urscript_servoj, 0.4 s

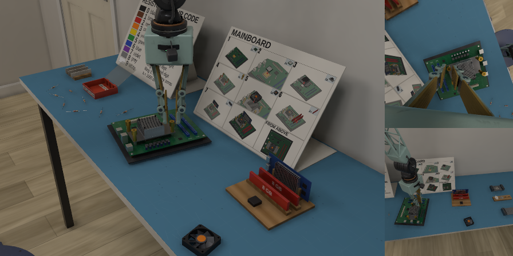R joints 28 47 118 1 15 100, 624 -310 94, 0 0 -100, -78 62 0, 22. Torso joints 232. Camera 75 -1125 632, 52 68 -51, 79 -61 0
servoj([0.4828, 0.8127, 2.0611, 0.0122, 0.2702, 1.7462])
rq_move(223)
set_torso([0.232])

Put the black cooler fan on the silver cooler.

servoj([0.4831, 0.7895, 2.0622, 0.0115, 0.2938, 1.7467])
